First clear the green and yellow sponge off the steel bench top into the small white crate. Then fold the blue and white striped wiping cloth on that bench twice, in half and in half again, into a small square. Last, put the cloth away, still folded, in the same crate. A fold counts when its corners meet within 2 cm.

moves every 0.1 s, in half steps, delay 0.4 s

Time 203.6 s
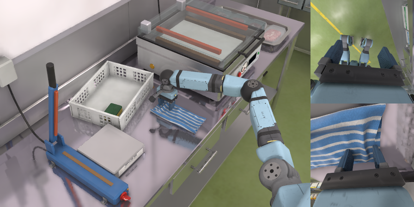C541 R515802590500600500420500560056e606744550 L491760359500600500485500599094e530757277

hold
hold
R499498502
R499490502
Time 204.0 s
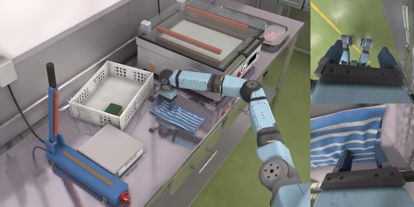C541 R514802590500600500420500560060e605744550 L491760359500600500485500599094e530757277

R500482500
R506478494500500500505
R516482489
R526486483
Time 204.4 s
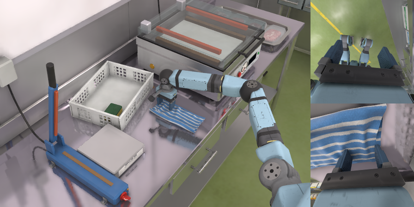C541 R514802590500600500420500560061e605744550 L491761359500600500485500599094e530757277

R533490480
R537494478502500501500
R537498478
R534502478500498500503
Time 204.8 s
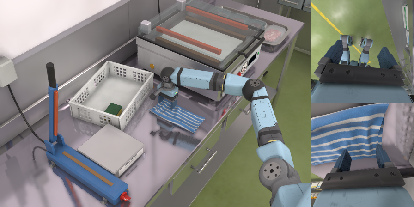C541 R517798589500600500420500560066e607742550 L491761359500600500485500599094e530757278

R533506480
R530510481
R520514486
R509518493
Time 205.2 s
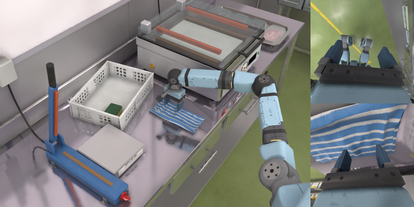C541 R525797584499600501420499559069e616735548 L491760359500600500485500599094e530757277

R503520499
R502520501500500500504
R500512500
hold
